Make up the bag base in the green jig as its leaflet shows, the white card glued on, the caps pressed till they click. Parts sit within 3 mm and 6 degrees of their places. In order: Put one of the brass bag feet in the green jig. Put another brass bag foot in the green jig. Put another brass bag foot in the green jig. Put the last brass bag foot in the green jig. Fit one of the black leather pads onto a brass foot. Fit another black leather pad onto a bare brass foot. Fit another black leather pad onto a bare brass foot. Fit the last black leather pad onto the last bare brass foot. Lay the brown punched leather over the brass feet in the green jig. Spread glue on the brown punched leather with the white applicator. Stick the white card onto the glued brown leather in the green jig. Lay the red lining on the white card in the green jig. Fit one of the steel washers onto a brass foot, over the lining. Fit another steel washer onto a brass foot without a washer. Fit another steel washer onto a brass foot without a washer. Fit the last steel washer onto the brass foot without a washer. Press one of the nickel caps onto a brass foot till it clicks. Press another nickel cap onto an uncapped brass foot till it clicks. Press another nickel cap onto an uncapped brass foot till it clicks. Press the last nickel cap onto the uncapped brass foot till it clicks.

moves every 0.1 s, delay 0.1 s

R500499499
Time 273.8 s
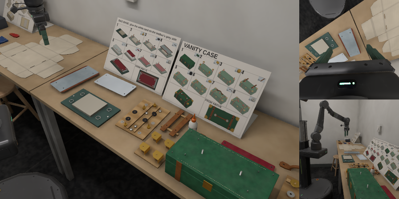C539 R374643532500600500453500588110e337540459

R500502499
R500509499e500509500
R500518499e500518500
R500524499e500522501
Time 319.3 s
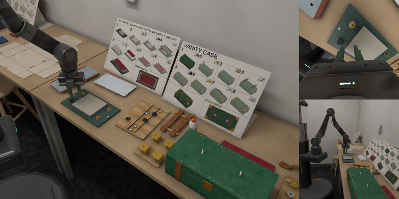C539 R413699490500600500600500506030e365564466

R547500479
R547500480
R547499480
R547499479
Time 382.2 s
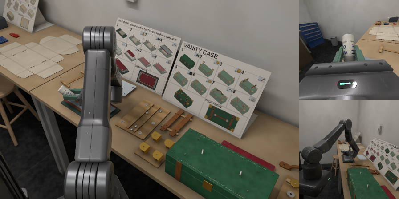C539 R401691486402509516516500599035e459599438

R518499485
R518499485
R518500485
R517500485
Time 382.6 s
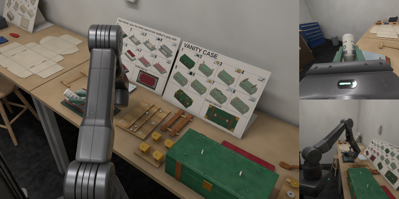C539 R409691480402509516516500599035e464598437

R516500486
R514499487
R509499492
hold
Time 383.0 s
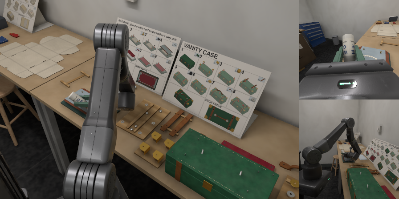C539 R416691474402509516516500599035e469596435

hold
hold
R501490498499499499500
R506481496497498498500
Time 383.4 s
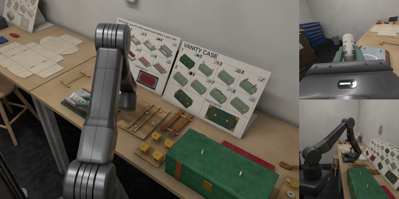C539 R417691474402509515516501599035e470596435

R521482491491494494500
R537489486483490490500
R548496484478488487500
R551501482477488484500
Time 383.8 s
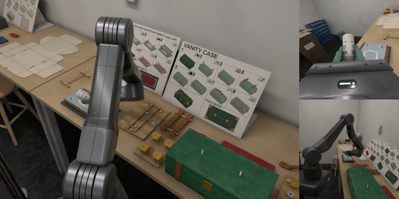C539 R428685470402521502506517598035e472588428

R553503481476490481500
R554503481476491479500
R555503481476492478500
R555504481477494476500
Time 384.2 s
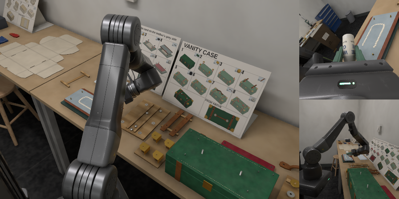C539 R451686462413543477502550587035e478585424

R555503481478495474500
R556502482479496473500
R556502482480498472500
R557503482482499470500
